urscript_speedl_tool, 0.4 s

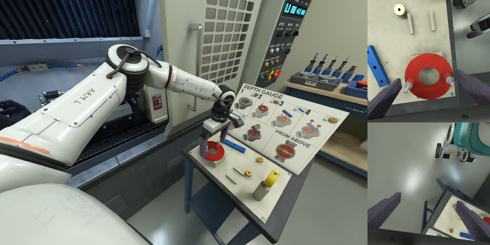R 368 121 -31, 0 100 0, -85 0 52, 128. L 136 436 393, -1 100 0, -77 0 -63, 128. Base. Camera 1388, 0 60 80, 100 0 0

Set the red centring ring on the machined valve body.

speedl(in_tool([0.000, 0.000, 0.000, 0.00, 0.00, 0.00]), a=5) # right
rq_move(0) # right
speedl(in_tool([0.000, 0.001, 0.005, 0.00, 0.00, 0.00]), a=5) # left
rq_move(80) # left
set_base([0.000, 0.000, 0.000])
